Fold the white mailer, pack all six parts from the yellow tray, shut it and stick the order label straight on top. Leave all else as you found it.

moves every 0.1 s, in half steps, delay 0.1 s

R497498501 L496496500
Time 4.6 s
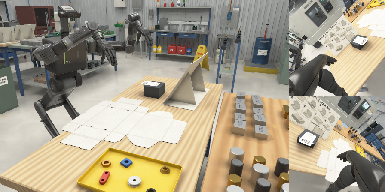C522 R450576593502600502581500441096t515488623i521606624m504606625r487607622l472604602e364560571 L497564686499600502420498560096t515512623i521394624m504394625r487393622l472396602e467575750

R496490500e493480500 L496490500
R494474501e485452502 L494474501e498486492
R493452500499500497500e477424507 L493454503499500497500e497472486
R494442501e479418510 L493442503e496462483
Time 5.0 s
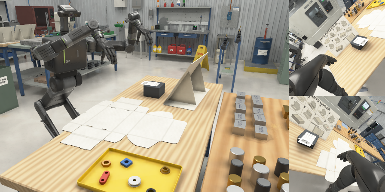C522 R450572593502600502581500441096t515488623i521606624m504606625r487607622l472604602e361552572 L497559686500600502420499560096t515512623i521394624m504394625r487393622l472396602e467572748

R496444500e485424512 L496444500500500500500e497458482
R498458499e490438512 L499458497e496464483
R501472498e490446508 L500472496e494472491
R501490498502500501500e492464505 L502486497e494486498
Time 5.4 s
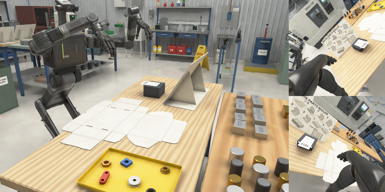C522 R450563593502600502581499441096t515488623i521606624m504606625r487607622l472604602e359539574 L497551686499600502420498560096t515512623i521394624m504394625r487393622l472396602e466565746

L499496497e498498496
R497502498
hold
hold
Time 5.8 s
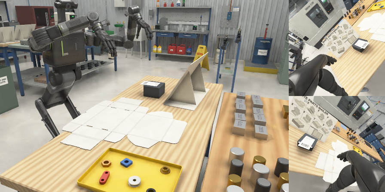C522 R451563593502600503581500441096t515488623i521606624m504606625r487607622l472604602e358537574 L497551686500600502420498560096t515512623i521394624m504394625r487393622l472396602e466565745

hold
L494496501 B501498501
B503493502
B506485505
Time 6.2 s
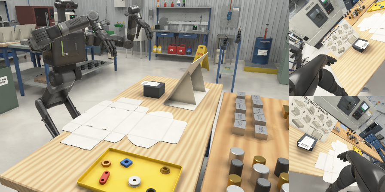C522 R451563593502600502581500441096t515488623i521606624m504606625r487607622l472604602e358537573 L497551686500600502420499560096t515512623i521394624m504394625r487393622l472396602e465565744

B510477508
B514469511
B518462514
B521455516
